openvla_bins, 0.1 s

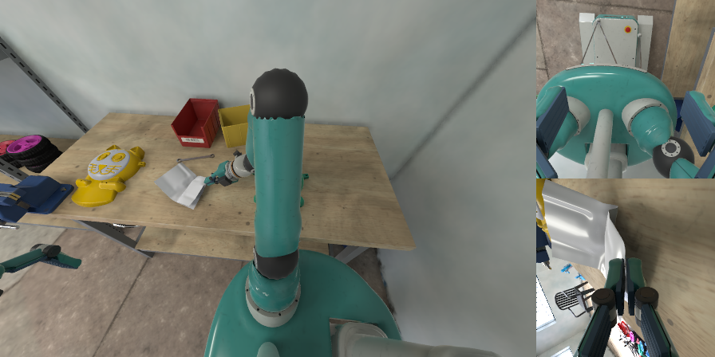R -227 9 689, -80 27 54, 58 56 58, 1. L -300 173 238, 0 61 79, 9 -79 61, 96. Camera 1498, 0 -61 -79

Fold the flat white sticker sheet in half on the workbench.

127 126 126 128 129 125 0 128 128 128 128 128 128 255
